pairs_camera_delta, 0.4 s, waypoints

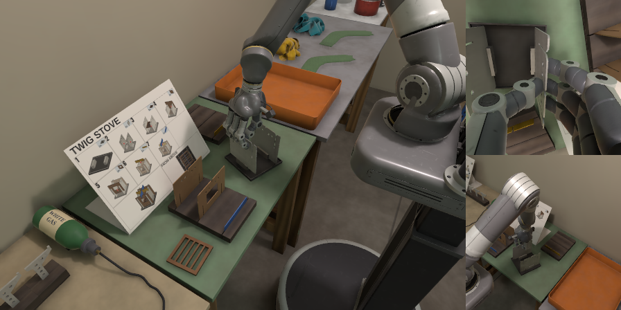R 33 -57 1054, -12 78 61, -79 30 -54, 0, tips 0 -11 175, 30 8 178, 0 9 178, -30 9 178. Base. Camera 810, -1 -73 -68

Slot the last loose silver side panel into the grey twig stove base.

position x=+1 y=+13 z=+12 rotation rx=+0.0 ry=-0.4 rz=+0.3 thumb thumb_x=+0 thumb_y=+19 thumb_z=-10 index index_x=+0 index_y=-13 index_z=-6 middle middle_x=+0 middle_y=-14 middle_z=-6 ring ring_x=+0 ring_y=-12 ring_z=-5 | base forward=+0 left=+0 turn_left=+0.0
